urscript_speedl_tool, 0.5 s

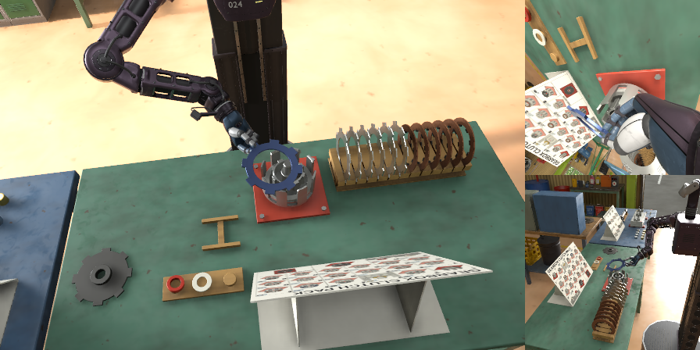R -68 746 617, 65 -21 -73, 16 98 -14, 1, tips 13 31 104, 19 44 104, 5 46 103, -9 36 47, -18 35 43. Base. Camera 912, -5 81 58, 100 6 0

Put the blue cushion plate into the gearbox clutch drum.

speedl(in_tool([-0.059, 0.056, -0.006, 0.13, -0.27, 0.03]), a=5)
rq_move(255)
set_thumb([0.000, 0.002, -0.002])
set_index([0.000, 0.000, 0.000])
set_middle([0.000, 0.001, 0.002])
set_ring([0.000, 0.000, 0.000])
set_little([0.000, 0.000, 0.000])
set_base([0.000, 0.000, 0.000])
